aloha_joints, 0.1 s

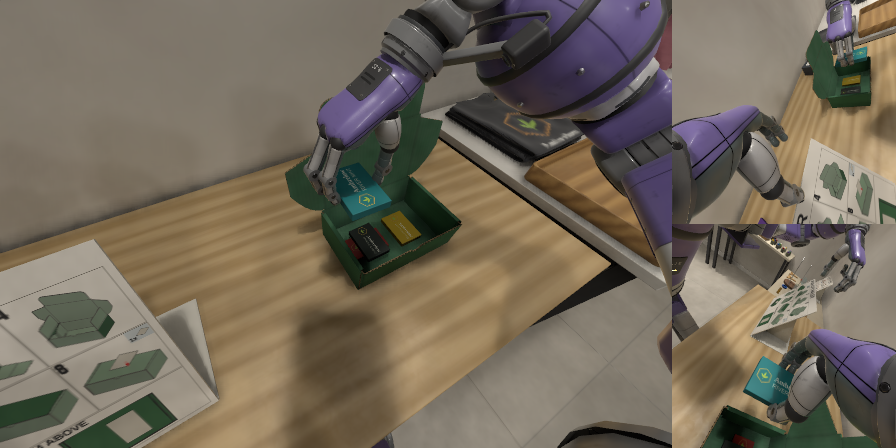R joints 98 56 -46 121 112 -86 -29, 386 -130 1042, -1 1 -100, -7 100 1, 50, tips 15 13 124, 24 78 125, 7 78 125, -10 43 55. L joints 112 81 -42 128 108 -86 12, 375 242 1133, 0 0 -100, -77 64 0, 69, tips 15 -5 125, 24 -89 125, 6 -89 125, -10 -40 66. Torso joints 391. Base. Head -20 52. Camera 169 -26 1263, 58 -21 -79, -34 -94 0
[1.953, 1.413, -0.738, 2.230, 1.888, -1.493, 0.212, 0.72, 0.015, -0.005, 0.125, 0.024, -0.089, 0.125, 0.006, -0.089, 0.125, -0.010, -0.040, 0.066, 1.702, 0.985, -0.809, 2.103, 1.963, -1.496, -0.515, 0.52, 0.015, 0.013, 0.124, 0.024, 0.078, 0.125, 0.007, 0.078, 0.125, -0.010, 0.043, 0.055, 0.391, 0.000, 0.000, 0.000, -0.349, 0.907]

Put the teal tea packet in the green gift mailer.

[1.954, 1.412, -0.738, 2.230, 1.888, -1.496, 0.213, 0.72, 0.015, -0.005, 0.125, 0.024, -0.089, 0.125, 0.006, -0.089, 0.125, -0.010, -0.040, 0.065, 1.627, 1.063, -0.836, 2.019, 1.959, -1.485, -0.728, 0.37, 0.016, 0.036, 0.120, 0.023, 0.067, 0.123, 0.006, 0.068, 0.123, -0.010, 0.043, 0.055, 0.391, 0.000, 0.000, 0.000, -0.349, 0.907]
